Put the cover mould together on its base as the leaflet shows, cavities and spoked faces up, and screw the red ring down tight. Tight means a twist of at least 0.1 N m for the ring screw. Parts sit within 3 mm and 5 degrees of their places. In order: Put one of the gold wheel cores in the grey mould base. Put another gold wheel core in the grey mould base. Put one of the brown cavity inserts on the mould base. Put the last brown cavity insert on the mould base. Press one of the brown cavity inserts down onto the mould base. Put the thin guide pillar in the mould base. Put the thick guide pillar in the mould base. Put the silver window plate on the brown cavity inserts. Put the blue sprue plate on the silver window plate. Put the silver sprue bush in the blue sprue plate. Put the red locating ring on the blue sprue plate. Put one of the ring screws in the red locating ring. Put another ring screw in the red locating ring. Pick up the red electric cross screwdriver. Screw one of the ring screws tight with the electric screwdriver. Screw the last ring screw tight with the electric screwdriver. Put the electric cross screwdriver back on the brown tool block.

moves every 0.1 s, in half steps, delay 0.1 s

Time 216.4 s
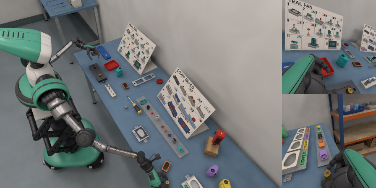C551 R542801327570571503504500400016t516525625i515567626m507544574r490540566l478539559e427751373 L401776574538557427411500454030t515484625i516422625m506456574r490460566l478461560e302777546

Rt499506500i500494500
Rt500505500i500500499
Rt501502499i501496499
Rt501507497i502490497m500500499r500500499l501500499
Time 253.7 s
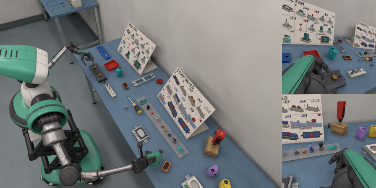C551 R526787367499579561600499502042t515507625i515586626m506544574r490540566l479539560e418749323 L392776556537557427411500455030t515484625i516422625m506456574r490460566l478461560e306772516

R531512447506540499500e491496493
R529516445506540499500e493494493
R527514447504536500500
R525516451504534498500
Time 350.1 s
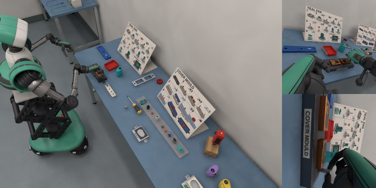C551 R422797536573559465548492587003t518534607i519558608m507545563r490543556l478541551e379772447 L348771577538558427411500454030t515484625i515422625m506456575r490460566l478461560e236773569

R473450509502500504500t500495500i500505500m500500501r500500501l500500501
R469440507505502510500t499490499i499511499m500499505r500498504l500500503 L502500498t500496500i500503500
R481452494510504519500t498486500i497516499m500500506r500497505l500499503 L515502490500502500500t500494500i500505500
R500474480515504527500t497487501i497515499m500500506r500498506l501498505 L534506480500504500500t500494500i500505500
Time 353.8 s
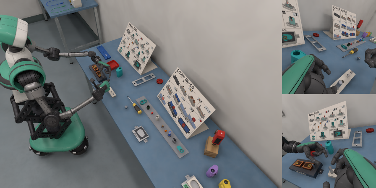C551 R426777498450557565579500561029t516516607i516577607m506544574r490540566l479539560e358776419 L430787529510560421401500487020t515477624i515428626m507456574r490460566l479461559e317767571

L509526467
L510536455
L510534457t500497500i500505499
L507528465t500495500i500507499
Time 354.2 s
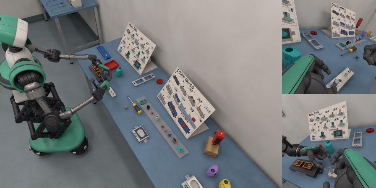C551 R426777498450558565579500561029t516516607i516577607m506544574r490540566l479539560e358776419 L432792523510560421401500488020t515477624i515428626m507456574r490460566l479461559e318768568

L504518476t500495500i500507500e507496493
L501510488500500500500t500496500e504494504
Lt500496500i501505500e502496504
Lt500496500i501506500
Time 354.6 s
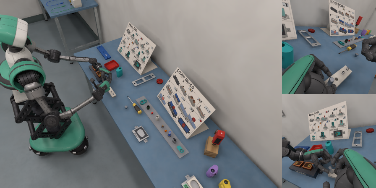C551 R426777498450558565579500561029t516516607i516577607m506544574r490540566l479539560e358776419 L433796519510560421401500488011t515472624i515436626m507456574r490460566l479461559e319767566

R500500500 Lt500496500i501506500
Lt500495500i500505500
Lt500495500i501506500
Lt500498499i500503499
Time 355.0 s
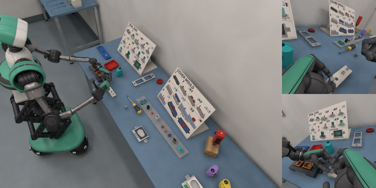C551 R426777498450558565579500561029t516516607i516577607m506544574r490540566l479539560e358776419 L433796519510560421401500488004t515468625i516441626m507456574r490460566l479461559e319767566

Lt500494498i501508497m500500499r500500499l500500499
Lt501489496i502512495m500500497r500500497l500500497
L500490500t501486496i502512495l501500497
L500472500i502512496m500500497r500500497
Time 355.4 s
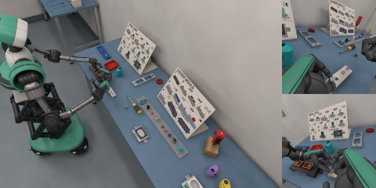C551 R426777498450558565579500561029t516516607i516577607m506544574r490540566l479539560e358776419 L432795519510560421401500488002t515467624i516444625m507456572r490460564l479461557e319767566

L499448510m500500497r500500497l501499498
L492426525t502487496m500500497l500500498
L486414546500498500500i502513495m500500497r500500497l500500498
L478408562m500500497r500500497l500500498
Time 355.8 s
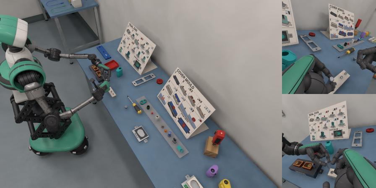C551 R426777498450557565579500561029t516516607i516577607m506544574r490540566l479539560e358776419 L432785522510560421401500487002t514467624i516443626m507456569r490460561l479460555e319766569

L469418575500498500500
L458436587500498500500m500500497r500499498l500499498e465484568
L447460594500498502500
L438480601500498502500m500500497r500499498
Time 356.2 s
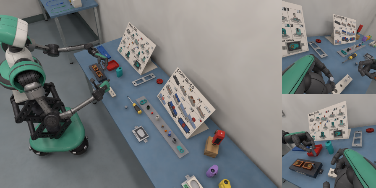C551 R426777498450557565579500561029t516516607i516577607m506544574r490540566l479539560e358776419 L425770538512561422401500485002t515467624i516444625m507456565r490460558l479460552e314764580

L434494599500498500500
L432500601500498500500m500499498r499499499l500499499
L431508597500498500500
L429520594500498500500
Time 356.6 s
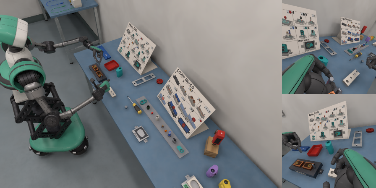C551 R426777498450557565579500561029t516516607i516577607m506544574r490540566l479539560e358776419 L412769558514561422402500483002t515467624i516444625m507455563r490459557l478459551e302764591

L432538581500498502500r500498499
L436550567
L447558550500500500500
L457558536
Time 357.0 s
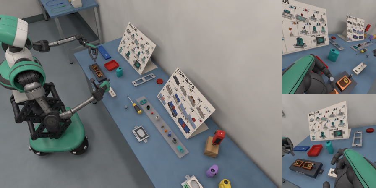C551 R426777498450557565579500561029t516516607i516577607m506544574r490540566l479539560e358776419 L399777573515562423402500481002t515467624i516444625m507455563r490457556l478458551e288765596

L470550523
L481542514500500502500
L492528505
L498514500
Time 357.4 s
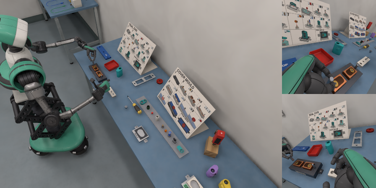C551 R426777498450558565579500561029t516516607i516577607m506544574r490540566l479539560e358776419 L394786578515562423402500481002t515467624i516444625m507455563r490457556l478458551e281768595

hold
hold
hold
L498500500t503488496i502511496
L498506498
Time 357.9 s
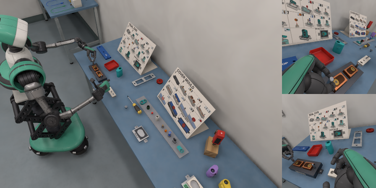C551 R426777498450558565579500561029t516516607i516577607m506544574r490540566l479539560e358776419 L394787578515562423402499481002t515467624i516444625m507455563r490457556l478458551e281768594

L498510496498500500500t503489497
L497512494i501510496
L498510496498498500500t502490497
L498508498
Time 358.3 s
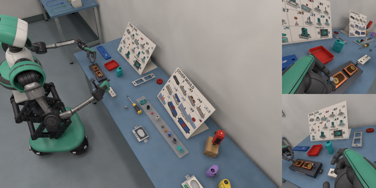C551 R426777498450558565579500561029t516516607i516577607m506544574r490540566l479539560e358776419 L393790577515561422402499481003t516467624i516443625m507455563r490457556l478458551e280769594

L500504498i502510497
L500502500
L500502500
L500504500
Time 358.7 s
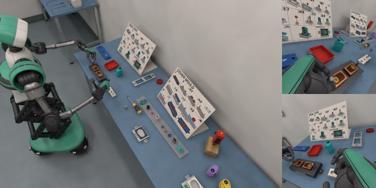C551 R426777498450558565579500561029t516516607i516577607m506544574r490540566l479539560e358776419 L393791577515561422402499480003t516467624i517443626m507455563r490457556l478458551e280769593

hold
L498504500
L498502500
L500502500
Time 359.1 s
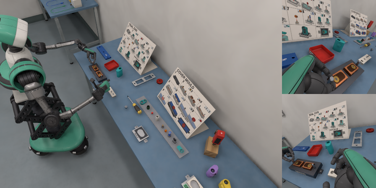C551 R426777498450558565579500561029t516516607i516577607m506544574r490540566l479539560e358776419 L393791577515561422402499480003t516467624i517443626m507455563r490457556l478458551e280770593

L500502500
L500504500
L498506500
L500506498
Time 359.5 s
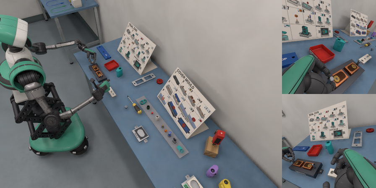C551 R426777498450558565579500561029t516516607i516577607m506544574r490540566l479539560e358776419 L393792577515561422402499480003t516467624i517443626m507455563r490457556l478458551e280770593

L500506500
L500506500
L498504500
L498504498
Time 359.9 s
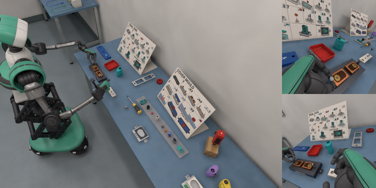C551 R426777498450558565579500561029t516516607i516577607m506544574r490540566l479539560e358776419 L393793577515561422402499480003t515467624i517443626m507455563r490457556l478458551e280770593

L500504500
L500506500
L500504500
hold
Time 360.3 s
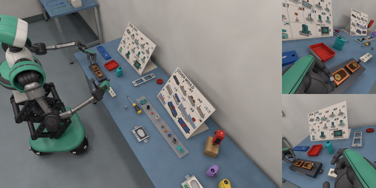C551 R426777498450558565579500561029t516516607i516577607m506544574r490540566l479539560e358776419 L393795577515561422402499480003t515466624i517443626m507455563r490457556l478458551e280770592

hold
R507502509500504500500t499495505i499505506 Lt501494499i500506498
R518504518498510498500t499491512i499510514 Lt500499500i500501500
R529508529496518496500t500488516i499513517 Lt500501500i500499500
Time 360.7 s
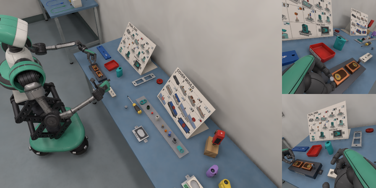C551 R428778500452558566581500559037t515512613i515583615m506544574r490540566l479539560e359776420 L393795577515561422402499480003t515467624i516443626m507455563r490457556l478458551e280770592

R538512538492526497500t500487512i500512511 L500498500t500501500i500498500
R545516548491532495500t501491506 L497486508t500502500i500498500
R552516553489534495500t501494501i500503500 L496472517t500502500i500498500
R554518557489536495500i500501500 L494460525t500507500i499492500m500501503r500502502l500501502
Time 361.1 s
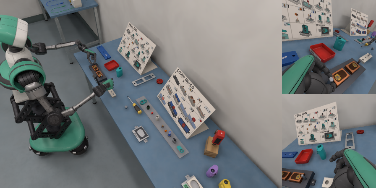C551 R436781507465562570590501544055t516499625i515595625m506544574r490540566l479539560e361777423 L393793578515561422402499480006t515469624i516440626m507455563r490457556l478458551e280770593

R554518559489536495500t499498500 L495458527t500502500i499497500m500500504r500501504l500501504
R554520559487538495500t499499500 L497462526t500506500i499493500m500503506r500501503l500501503e500482518
R554518557487538495500 L496470520t500509500i499491499m499501506r500501506l501501505e500484516
R554518557488538497500 L497484510t500513500i500487499m499499504r500500504
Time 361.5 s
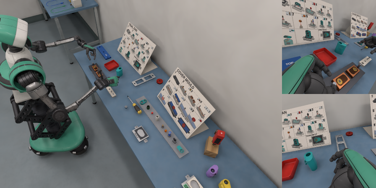C551 R448785519484569570598501521058t515497624i515596625m506544574r490540566l479539560e365778431 L392786583515561422402499480014t515474624i515434626m507457568r490458559l478460554e280767596

R554516557488536497500 Lt500508500m500499504r500500504l501501504
R550514553490532499500 L500498500i500495500r500500502l500500502
R545514548490530499500 Lm500501503r500500502
R538514540492526499500 Lr500501501l500500501
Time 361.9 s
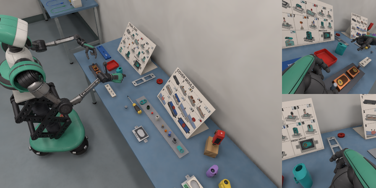C551 R459789529500574567600501499058t515497624i515596625m506544574r490540566l479539560e369778446 L392784584515561422402499480030t515484624i515422625m507456573r490459564l479461559e279766597

R532510535492522499500 Lr500501501
R525508526494518501500 Lr500501501
R518506520496514500500
R509504511
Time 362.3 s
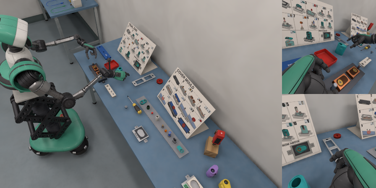C551 R466792535509578562599501485058t515497624i515596625m506544574r490540566l479539560e372777457 L392784584515561422402499480030t515484624i515422625m506457574r490460566l479461560e279766597

hold
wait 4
Rt500499500i500502500
Rt500496500i500505500
Rt500493499i500507499
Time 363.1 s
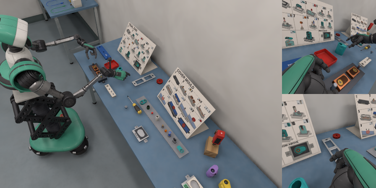C551 R466792536510578562599501483059t515496624i515598625m506544574r490540566l479539560e372776459 L392784584515561422402499480030t515484624i515422625m506457574r490460566l479461560e279766597

Rt500493498i500507498
Rt500495499
hold
hold
